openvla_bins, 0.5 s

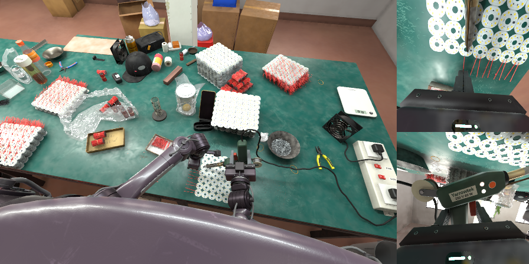R 178 90 751, 17 -69 70, -96 5 28, 54. L -29 149 843, -16 50 85, -13 85 -52, 0. Base. Head 12 58. Camera 1567, 0 -53 -85

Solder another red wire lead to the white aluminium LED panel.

128 128 128 128 128 128 104 129 131 128 128 128 128 0 128 128 128 128 128
